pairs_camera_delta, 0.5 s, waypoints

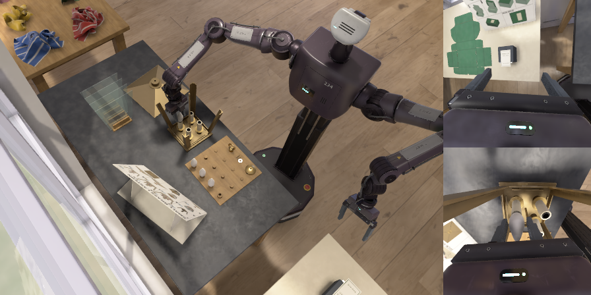R -216 -160 1876, 7 59 81, 69 -61 38, 40. L 500 303 1385, -15 82 55, -54 -54 65, 110. Base. Camera 1725, 7 -47 -88

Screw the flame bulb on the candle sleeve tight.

R: position x=-1 y=+3 z=-1 rotation rx=+4.1 ry=-31.1 rz=-57.5 | L: position x=-1 y=+1 z=+0 rotation rx=+0.1 ry=+0.0 rz=+0.0 | base forward=+0 left=+0 turn_left=+0.0
